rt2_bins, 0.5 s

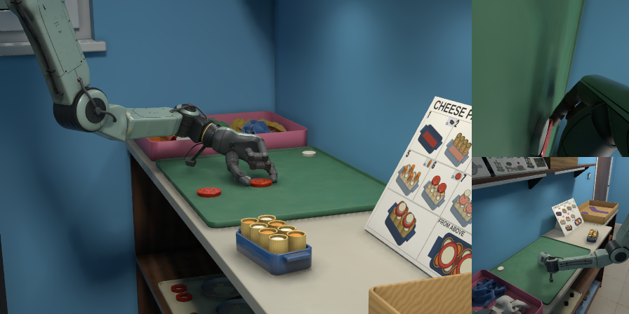R 597 -161 17, -29 -82 -50, 94 -34 2, 34, tips 17 19 149, 19 92 150, 8 53 79, -13 51 70. Base. Camera -686 -1455 501, 66 71 -23, 73 -68 -2

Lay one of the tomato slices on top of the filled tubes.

0 128 128 136 129 132 128 213 128 128 128 128 128 128 128 128 128 128 128 128 128 128 128
